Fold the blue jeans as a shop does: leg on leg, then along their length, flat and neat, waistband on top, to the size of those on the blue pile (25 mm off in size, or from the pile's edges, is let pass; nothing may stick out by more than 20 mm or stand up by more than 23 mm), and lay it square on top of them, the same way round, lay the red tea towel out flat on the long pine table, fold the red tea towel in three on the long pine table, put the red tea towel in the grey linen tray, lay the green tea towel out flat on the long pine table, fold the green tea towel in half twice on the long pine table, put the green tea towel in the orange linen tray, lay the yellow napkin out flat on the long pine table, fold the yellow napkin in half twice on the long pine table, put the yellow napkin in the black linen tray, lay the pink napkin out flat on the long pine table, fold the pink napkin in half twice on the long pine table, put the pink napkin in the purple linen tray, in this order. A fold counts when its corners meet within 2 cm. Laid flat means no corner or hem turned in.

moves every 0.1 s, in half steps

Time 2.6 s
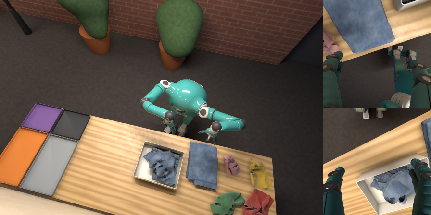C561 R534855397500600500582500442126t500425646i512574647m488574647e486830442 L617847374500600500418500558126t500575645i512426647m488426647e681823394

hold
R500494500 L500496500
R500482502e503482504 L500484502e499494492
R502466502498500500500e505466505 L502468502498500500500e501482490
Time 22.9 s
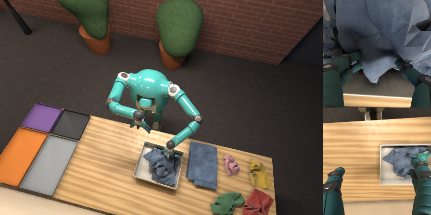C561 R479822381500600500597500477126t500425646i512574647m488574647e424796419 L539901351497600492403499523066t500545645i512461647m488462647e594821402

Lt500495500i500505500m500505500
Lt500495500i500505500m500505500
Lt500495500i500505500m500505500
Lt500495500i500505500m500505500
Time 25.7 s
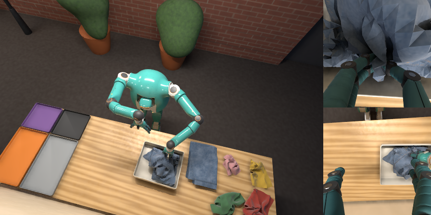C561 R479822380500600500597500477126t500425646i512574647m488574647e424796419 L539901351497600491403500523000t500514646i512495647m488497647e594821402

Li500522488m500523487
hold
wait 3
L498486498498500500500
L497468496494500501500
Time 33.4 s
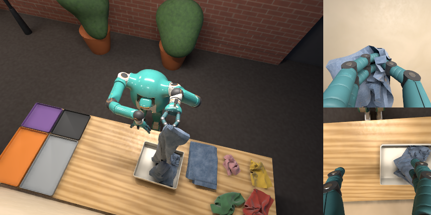C561 R479822380500600500597500477126t500425646i512574647m488574647e424796419 L524700334478483404403500523000t500513646i512497647m488498647e577768413

hold
hold
hold
hold
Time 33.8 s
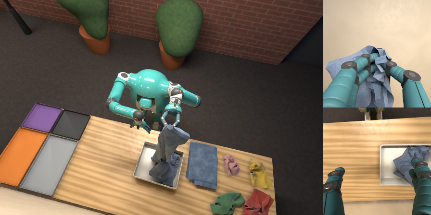C561 R479822380500600500597500477126t500425646i512574647m488574647e424796419 L524700334477483404403500523000t500513646i512497647m488498647e577768413

hold
hold
hold
E505494
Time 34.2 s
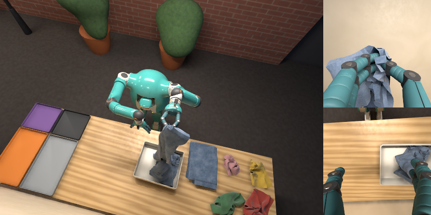C561 R479822380500600500597500477126t500425646i512574647m488574647e424796419 L524700334478483404403500523000t500513646i512497647m488498647e577768413

E526473
E556443
E582418
E590411
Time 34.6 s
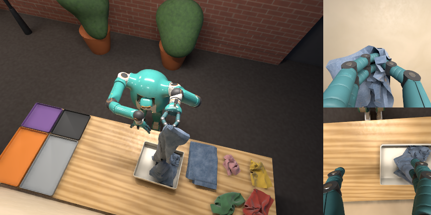C561 R479822380500600500597500477126t500425646i512574647m488574647e424796419 L524700334478483404403500523000t500513646i512497647m488498647e577768413

E575426
hold
hold
hold
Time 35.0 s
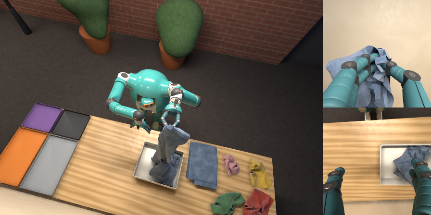C561 R479822380500600500597500477126t500425646i512574647m488574647e424796419 L524700334478483404403500523000t500513646i512497647m488498647e577768413

hold
hold
hold
hold
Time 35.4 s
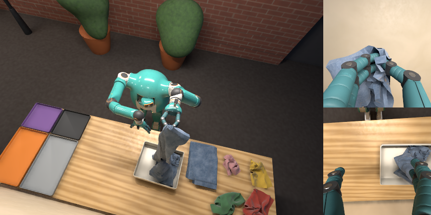C561 R479822380500600500597500477126t500425646i512574647m488574647e424796419 L524700334478483404403500523000t500513646i512497647m488498647e577768413

hold
hold
hold
L497488501497500501500
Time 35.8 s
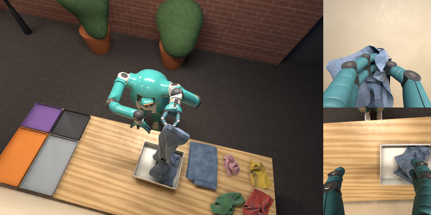C561 R479822380500600500597500477126t500425646i512574647m488574647e424796419 L524700334478483404403500523000t500513646i512497647m488498647e577768413

L494478500495500503500
L487466502491500503500
L482458503489500503500
L480452504486500504500
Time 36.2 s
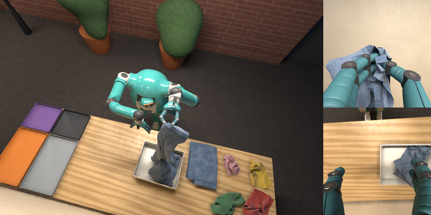C561 R479822380500600500597500477126t500425646i512574647m488574647e424796419 L521693334478477405403500523000t500513646i512497647m488498647e573766413

L484452505486500504500
L488462504489500503500
L492472506491500503500
hold
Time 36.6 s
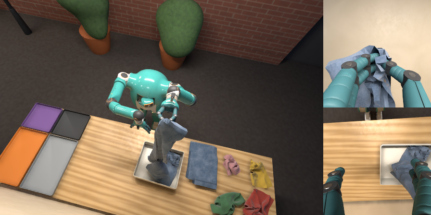C561 R479822380500600500597500477126t500425646i512574647m488574647e424796419 L518685335478470407403500523000t500513646i512497647m488498647e568763414

L499494502
hold
hold
hold
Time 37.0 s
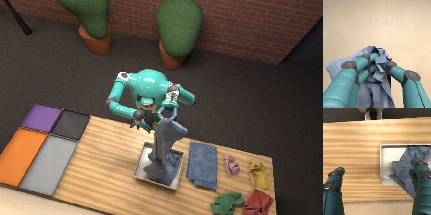C561 R479822380500600500597500477126t500425646i512574647m488574647e424796419 L518685335478469407403500523000t500513646i512497647m488498647e568763414

hold
hold
hold
hold
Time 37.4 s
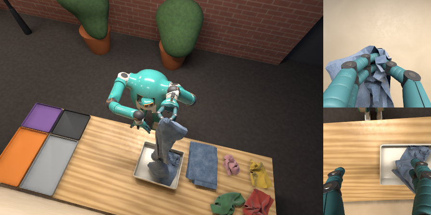C561 R479822380500600500597500477126t500425646i512574647m488574647e424796419 L518685335478469407403500523000t500513646i512497647m488498647e568763414

L499498502
hold
hold
hold
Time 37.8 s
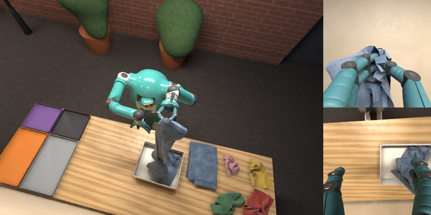C561 R479822380500600500597500477126t500425646i512574647m488574647e424796419 L518685335478469407403500523000t500513646i512497647m488498647e568763414

hold
R501502498498500499500
R502506492497500497500
R507510485494500494500
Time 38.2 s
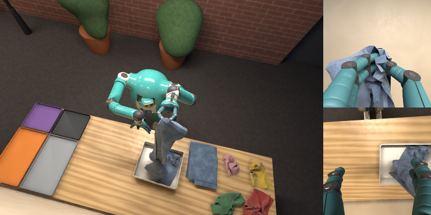C561 R480823380501600499597499477126t500425646i512574647m488574647e424797419 L518685335478469407403500523000t500513646i512497647m488498647e568763414

R509514480492500491500
R511516474489500488500
R513520466485500487500
R515522461482500486500
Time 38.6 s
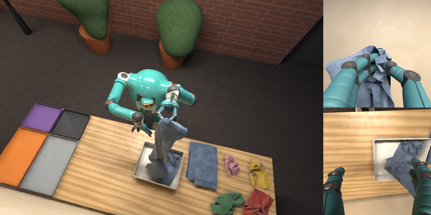C561 R482826373509599491597489478126t500425646i512574647m488574647e422800419 L518685335478469407403500523000t500513646i512497647m488498647e568763414

R517524455480500483500
R516522451477500480500
R517522447473498479500e475528498
R519520443471498478500e473528500
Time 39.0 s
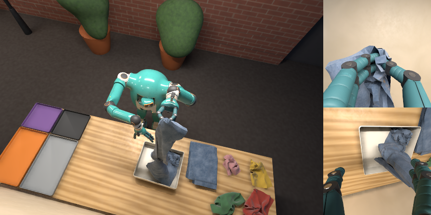C561 R486831362523594475594472482126t500425646i512574647m488574647e418806418 L518685335478469407403500523000t500513646i512497647m488498647e568763414

R519516441470496477500 Le504496506
R517512440466496476500
R517506442462494475500
R516500444457492476500e470544509
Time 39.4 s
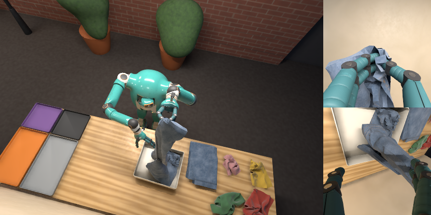C561 R491834349539580454588453494126t500425646i512574647m488574647e413815418 L518685335478469407403500523000t500513646i512497647m488498647e568762414

R513496447455492477500e469544511
R512488451452490478500e469548511
R506482456448488479500e469554511
R502470463440486483500
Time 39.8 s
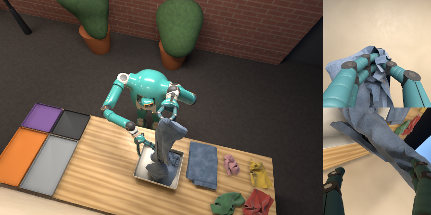C561 R494831337555552434579442519126t500425646i512574647m488574647e407825420 L518685335478469407403500523000t500513646i512497647m488498647e568762414

R496456473432486488500
R489446482423486498500
R480436489413486509500
R475432500404490523500e479546520
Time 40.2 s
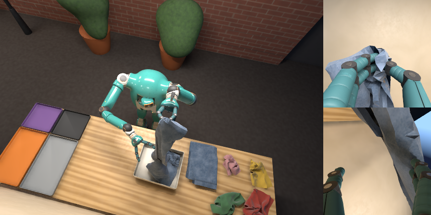C561 R492819332564510424574463556126t500425646i512574647m488574647e400835424 L518685335478469407403500523000t500513646i512497647m488498647e568762415

R472432510400496535500e483546520
R473438518400500543500e486538517
R477450526400506547500e489534515
R481462532403510552500
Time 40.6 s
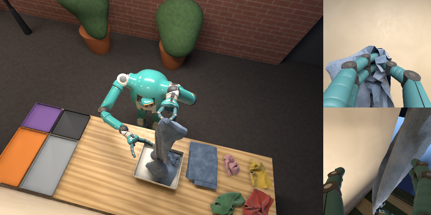C561 R486805336567474431574533559126t500425646i512574647m488574647e397842427 L518685335478469407403500523000t500513646i512497647m488498647e568762414

R486474535404512555500
R492488537406514556500
R498506539409514559500
R502520539413512560500
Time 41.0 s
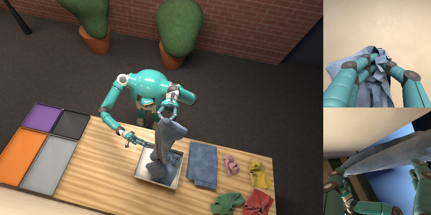C561 R485802345576462447550586509126t500425646i512574647m488574647e395848430 L518685335478469407403500523000t500513646i512497647m488498647e568762415

R506536533417510561500
R508552528419508562500
R507566523423504561500
R506580519429500561500e501510504
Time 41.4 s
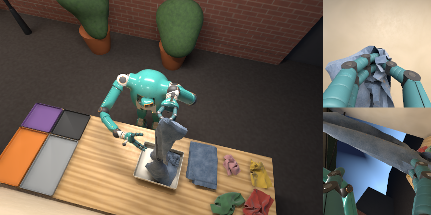C561 R486813351589472463507587451126t500425646i512574647m488574647e394851432 L518685335478469407403500523000t500513646i512497647m488498647e568762415

R504588514435496563500e504508501
R499594510440494560500e504506501
R491598508447490558500e504506499
R485600506452486556500e504504499
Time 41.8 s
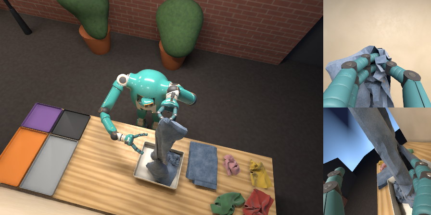C561 R486834354597501474478552417126t500425646i512574647m488574647e395853432 L518685335478469407403500523000t500513646i512497647m488498647e568762415

R480598504460484552500e505502497
R476588503465484548500e505500497
R473580504471484543500e504500499
R473572506477484537500e503500499
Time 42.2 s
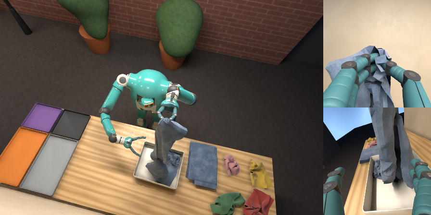C561 R481854355594529482476518405126t500425646i512574647m488574647e396854432 L518685335478469407403500523000t500513646i512497647m488498647e568762415

R473562504483486532500e503500499
R475552505487488527500e503500497
R480538504489490522500e503498499
R484528503492492516500e503498499
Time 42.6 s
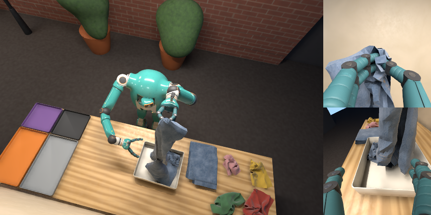C561 R476867356588546486483503401126t500425646i512574647m488574647e397854432 L518685335478469407403500523000t500513646i512497647m488498647e568762415

R489520503496494511500
hold
hold
hold
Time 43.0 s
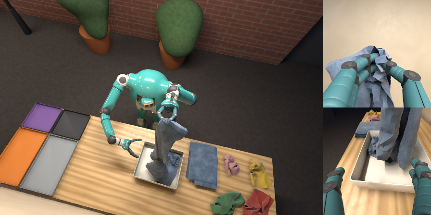C561 R474869356586550488486500401126t500425646i512574647m488574647e397854432 L518685335478469407403500523000t500513646i512497647m488498647e568762415

R499500502
hold
hold
hold
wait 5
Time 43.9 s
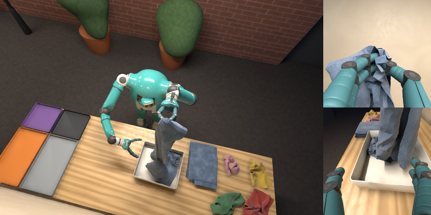C561 R474869356586550488486500401126t500425646i512574647m488574647e397854432 L518685335478469407403500523000t500513646i512497647m488498647e568762415

hold
hold
hold
hold
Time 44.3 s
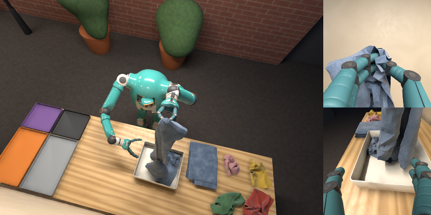C561 R474869356586550488486500401126t500425646i512574647m488574647e397854432 L518685335478469407403500523000t500513646i512497647m488498647e568762415

hold
hold
hold
hold
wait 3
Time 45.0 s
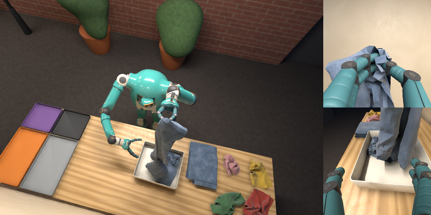C561 R474869356586550488486500401126t500425646i512574647m488574647e397854432 L518685335478469407403500523000t500513646i512497647m488498647e568762415

hold
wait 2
R507502498t500507500i500494500m500494500
R514506496t500512500i500488500m500488500
R525510494498500499500t500511500i500489500m500489500
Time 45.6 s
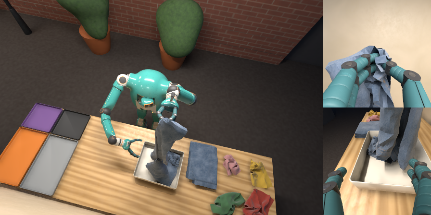C561 R475870356586550488486500401119t500432646i512567647m488567647e398854431 L518685335478469407403500523000t500513646i512497647m488498647e568762415

R532514492499500497500t500509499i500490499m500490499
R541520490t500507500i500489500m500489500
R545524490499500497500t500506500i500489500m500489500
R548526488499500497500t500506500i500488500m500488500
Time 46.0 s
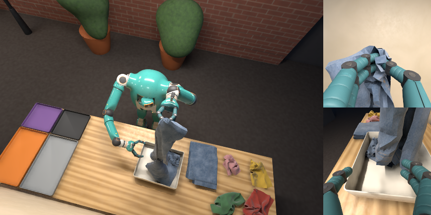C561 R484874354587548488486500401095t500442646i512554647m488554647e404856429 L518685335478469407403500523000t500513646i512497647m488498647e568762415

R548528488t500506500i500491500m500491500
R550526489501500498500t500507500i500496500m500496500
R548524488t500508500i500497500m500497500
R548522488t500499500
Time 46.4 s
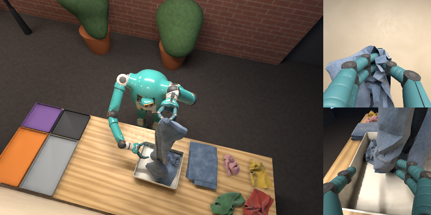C561 R495880351587547488486501401079t500450646i512546647m488546647e414857426 L518685335478469407403500523000t500513646i512497647m488498647e568762415

R548522488t500508500i500489499m500489499
R543520491t500503500i500499500m500499500
R536518493t500504500i500498500m500498500
R525514494i500504500m500504500
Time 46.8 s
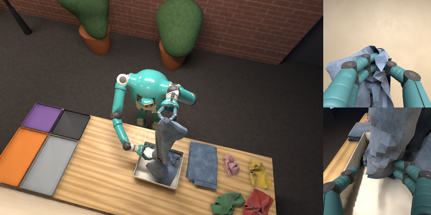C561 R504884349588547488486500401070t500454646i512542647m488542647e423857424 L518685335478469407403500523000t500513646i512497647m488498647e568762415

R518510497
hold
R502500501
hold
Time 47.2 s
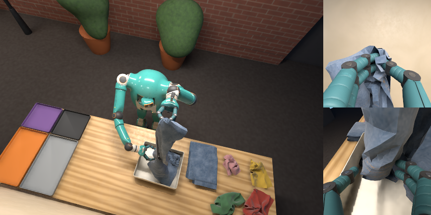C561 R506886348587547488486500401072t500454646i512544646m488544646e425856424 L518685335478469407403500523000t500513646i512497647m488498647e568762415

hold
hold
hold
hold
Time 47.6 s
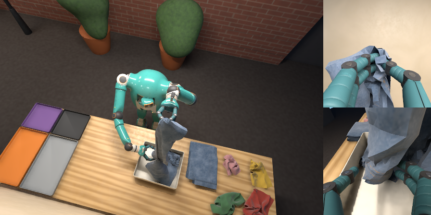C561 R506886348587547488486500401073t500454646i512544646m488544646e425856424 L518685335478469407403500523000t500513646i512497647m488498647e568762415

hold
hold
hold
hold
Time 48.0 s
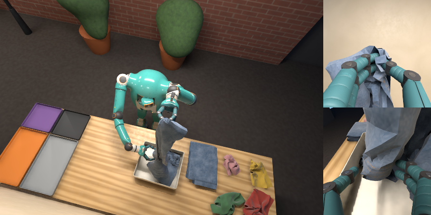C561 R506886348587547488486500401073t500454646i512544646m488544646e425856424 L518685335478469407403500523000t500513646i512497647m488498647e568762415

hold
hold
hold
hold
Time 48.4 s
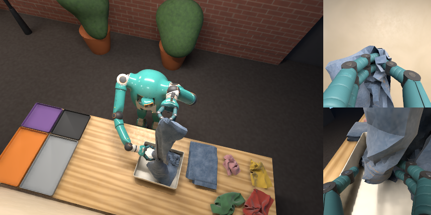C561 R506886348587547488486500401073t500454646i512544646m488544646e425856424 L518685335478469407403500523000t500513646i512497647m488498647e568762415

hold
hold
hold
hold
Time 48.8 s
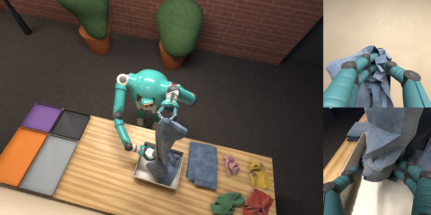C561 R506886348587547488486500401073t500454646i512544646m488544646e425856424 L518685335478469407403500523000t500513646i512497647m488498647e568762415

hold
hold
hold
hold
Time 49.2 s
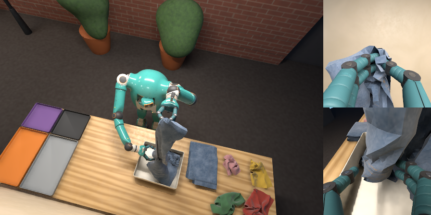C561 R506886348587547488486500401073t500454646i512544646m488544646e425856424 L518685335478469407403500523000t500513646i512497647m488498647e568762415

hold
hold
hold
hold
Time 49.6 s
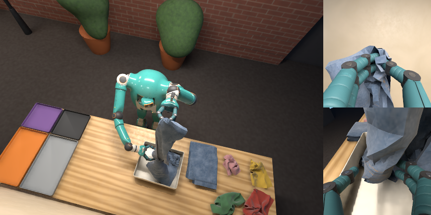C561 R506886348587547488486500401073t500454646i512544646m488544646e425856424 L518685335478469407403500523000t500513646i512497647m488498647e568762415

hold
hold
hold
hold
